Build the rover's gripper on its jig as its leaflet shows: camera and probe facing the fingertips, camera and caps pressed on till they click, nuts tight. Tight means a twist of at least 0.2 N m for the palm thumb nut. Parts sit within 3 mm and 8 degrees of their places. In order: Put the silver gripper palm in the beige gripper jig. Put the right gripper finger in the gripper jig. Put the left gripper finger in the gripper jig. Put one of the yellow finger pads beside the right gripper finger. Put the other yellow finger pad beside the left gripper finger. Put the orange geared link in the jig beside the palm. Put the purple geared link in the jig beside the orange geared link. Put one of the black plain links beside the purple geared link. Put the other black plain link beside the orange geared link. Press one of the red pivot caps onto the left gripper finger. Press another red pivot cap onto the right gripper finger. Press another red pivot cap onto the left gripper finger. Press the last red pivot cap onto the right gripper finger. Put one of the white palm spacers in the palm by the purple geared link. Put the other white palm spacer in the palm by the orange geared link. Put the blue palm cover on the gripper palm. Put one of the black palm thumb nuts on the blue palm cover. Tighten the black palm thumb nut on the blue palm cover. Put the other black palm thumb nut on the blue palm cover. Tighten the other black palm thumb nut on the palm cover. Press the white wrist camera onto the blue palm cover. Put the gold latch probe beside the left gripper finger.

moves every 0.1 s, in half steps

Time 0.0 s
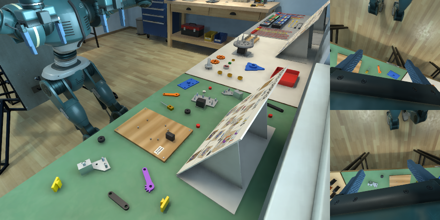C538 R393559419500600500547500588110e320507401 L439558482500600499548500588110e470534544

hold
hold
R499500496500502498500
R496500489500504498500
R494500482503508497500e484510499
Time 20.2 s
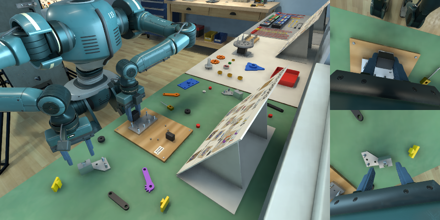C538 R430619341499600499416499445054e357551335 L463628401500600498562501579038e519559450

hold
hold
L500498500
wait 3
L500502500500500500514
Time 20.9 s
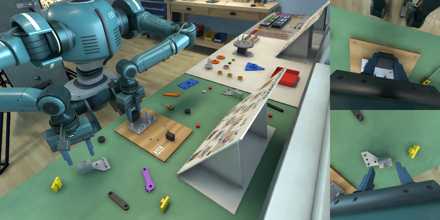C538 R430619341499600499416499445054e357551335 L463628401500600498562501579038e519559450

L500502500500500500506
hold
hold
L500490500
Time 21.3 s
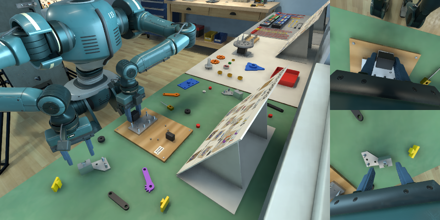C538 R430619341499600499416499445054e357551335 L463628401500600498562501579044e519559450

L500478500
L504460501
L509450504500498500510
L530462511500492500500
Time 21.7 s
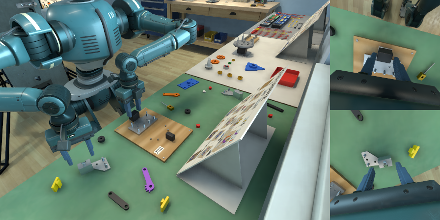C538 R430619341499600499416499445054e357551335 L464620401501600498561501579047e520555451

L552482517500484500500
L578494527500478500500
L599498534502472500500
L610500538502468500500
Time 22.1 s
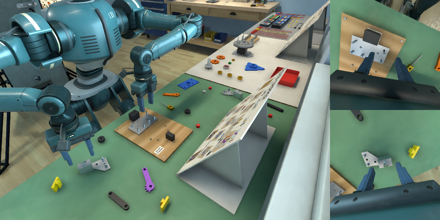C538 R430619341499600499416499445054e357551335 L480618406501600498548501588054e528553464

L614500541500468500500
L616500541500468500500
L616500539500468500500
L614500539500466498500
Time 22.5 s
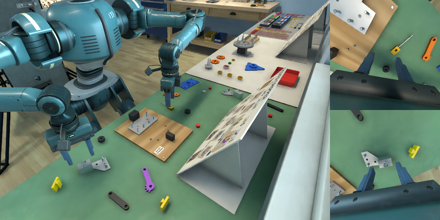C538 R430619341499600499416499445054e357551335 L505618415500600499526501597054e534552484

L614500539500466498500
L616500539502468500500
L616500539502468500500
L616502541500468500500e499496543
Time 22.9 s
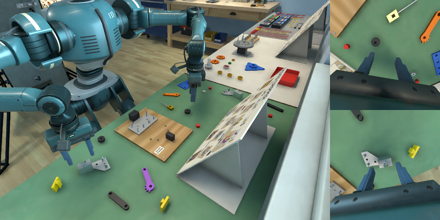C538 R430619341499600499416499445054e357551335 L530618423500600500501500600054e535552498

L616502541500468498500e498492536
L616500539500466498500
L614498539500466500500
L614500539500468500500
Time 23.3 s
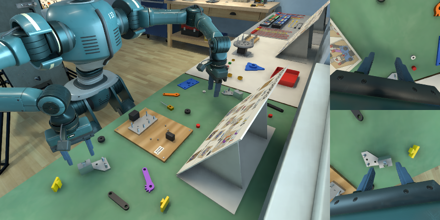C538 R430619341499600499416499445054e357552335 L555618431500600500477500597054e535551504

L616500539500468498500
L613500536500468498500
L603500534500472498500
L582506528500478498500
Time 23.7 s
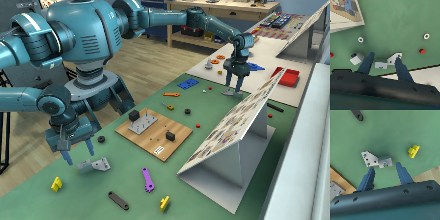C538 R430619341499600499416499445054e357552335 L579618440500600500455500589054e535553500

L557512518500484498500
L533518509500490498500
L514518501
L504512499
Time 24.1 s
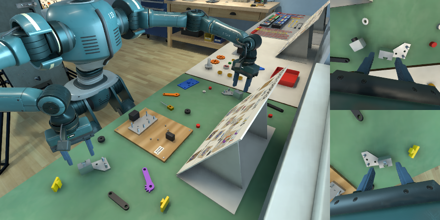C538 R430619341499600499416499445054e357552335 L587621442500600500448500585054e535555496

hold
hold
hold
hold
L499508504
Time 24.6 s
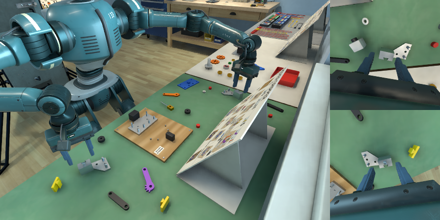C538 R430619341499600499416499445054e357552335 L587622442501600500448500585054e535555496

L498516508
L498532508
L500542502
L500536500
